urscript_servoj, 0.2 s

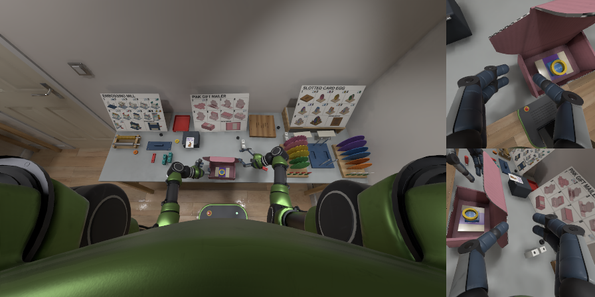R joints 14 -4 80 43 -99 -40, 460 -116 183, 49 77 -40, 80 -22 55, 39, tips 0 -29 145, 12 28 146, -12 27 147. L joints 7 -15 86 54 -80 24, 408 120 107, 51 -31 -80, -50 -86 1, 39, tips 0 29 145, 12 -27 147, -12 -27 147. Torso joints 844. Base. Head 0 64. Camera 94 -1 1048, 43 0 -90, 0 -100 0
servoj([0.2496, -0.0674, 1.4028, 0.7539, -1.7238, -0.6947]) # right
rq_move(175) # right
set_thumb([0.000, -0.029, 0.145]) # right
set_index([0.012, 0.028, 0.146]) # right
set_middle([-0.012, 0.027, 0.147]) # right
servoj([0.1197, -0.2628, 1.4963, 0.9407, -1.3946, 0.4267]) # left
rq_move(176) # left
set_thumb([0.000, 0.029, 0.145]) # left
set_index([0.012, -0.027, 0.147]) # left
set_middle([-0.012, -0.027, 0.147]) # left
set_torso([0.844])
set_base([0.000, 0.000, 0.0000])
set_head([-0.0010, 1.1221])

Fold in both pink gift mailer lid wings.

servoj([0.2169, -0.0388, 1.4202, 0.7645, -1.8178, -0.2988]) # right
servoj([0.2241, -0.1409, 1.4970, 0.8157, -1.7527, 0.2744]) # left
rq_move(175) # left
set_middle([-0.012, -0.028, 0.147]) # left
set_base([0.000, 0.000, 0.0002])
set_head([0.0001, 1.1218])
